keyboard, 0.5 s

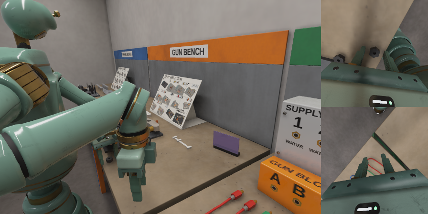R -68 306 341, 0 100 0, 9 0 100, 39. L -243 420 645, 0 100 0, -80 0 -59, 52. Base. Camera 1287, -2 30 95, 100 6 0

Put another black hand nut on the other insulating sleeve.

L> f2 w1
